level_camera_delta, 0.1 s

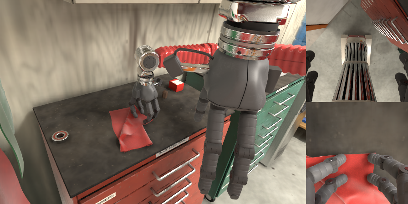R -3 462 633, 1 100 0, 77 0 -64, 32, tips 18 -24 146, 18 24 146, -18 24 146, -18 -24 146. L 110 213 227, 0 100 0, 14 0 99, 126, tips 18 74 147, 18 -74 147, -18 -74 147, -18 74 147. Camera 479, 4 53 85, 100 -7 0

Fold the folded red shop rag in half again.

R500506501500500500498t500501500i500499500m500499500r500501500 L500500500
